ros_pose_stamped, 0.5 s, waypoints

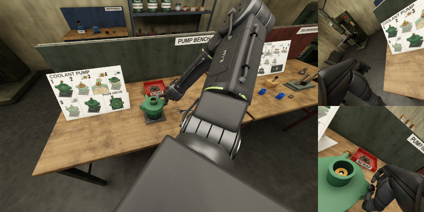R 339 -487 119, 15 1 -99, 59 -81 8, 16, tips 13 19 90, 14 58 91, 6 37 56, -8 34 50, -18 33 45. L 559 103 305, 0 0 -100, -100 0 0, 81, tips 13 10 103, 18 -89 104, 3 -90 105, -11 -90 102, -24 -88 86. Base. Head -56 48. Camera 98 -66 598, 38 -56 -74, -83 -56 0
right_pose: {position: {x: 0.3393, y: -0.4873, z: 0.1188}, orientation: {x: 0.947, y: 0.312, z: 0.072, w: 0.017}}
right_gripper: {position: 0.0160}
right_thumb: {thumb_x: 0.0131, thumb_y: 0.0187, thumb_z: 0.0904}
right_index: {index_x: 0.0143, index_y: 0.0576, index_z: 0.0914}
right_middle: {middle_x: 0.0057, middle_y: 0.0369, middle_z: 0.0557}
right_ring: {ring_x: -0.0080, ring_y: 0.0343, ring_z: 0.0496}
right_little: {little_x: -0.0182, little_y: 0.0333, little_z: 0.0450}
left_pose: {position: {x: 0.5590, y: 0.1027, z: 0.3049}, orientation: {x: 0.707, y: -0.707, z: -0.001, w: 0.000}}
left_gripper: {position: 0.0806}
left_thumb: {thumb_x: 0.0126, thumb_y: 0.0103, thumb_z: 0.1033}
left_index: {index_x: 0.0177, index_y: -0.0891, index_z: 0.1042}
left_middle: {middle_x: 0.0033, middle_y: -0.0896, middle_z: 0.1052}
left_ring: {ring_x: -0.0106, ring_y: -0.0901, ring_z: 0.1021}
left_little: {little_x: -0.0237, little_y: -0.0879, little_z: 0.0857}
base: {forward: 0.0000, left: 0.0000, turn_left: 0.000}
head: {pan: -0.970, tilt: 0.830}

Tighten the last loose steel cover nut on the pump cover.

right_pose: {position: {x: 0.3376, y: -0.4884, z: 0.1188}, orientation: {x: 0.625, y: 0.780, z: 0.024, w: 0.026}}
right_gripper: {position: 0.0145}
right_thumb: {thumb_x: 0.0142, thumb_y: 0.0204, thumb_z: 0.0908}
right_index: {index_x: 0.0143, index_y: 0.0593, index_z: 0.0914}
right_middle: {middle_x: 0.0047, middle_y: 0.0362, middle_z: 0.0620}
right_ring: {ring_x: -0.0081, ring_y: 0.0342, ring_z: 0.0547}
right_little: {little_x: -0.0181, little_y: 0.0333, little_z: 0.0490}
left_pose: {position: {x: 0.5588, y: 0.1021, z: 0.3048}, orientation: {x: 0.707, y: -0.707, z: -0.001, w: 0.000}}
head: {pan: -0.969, tilt: 0.830}
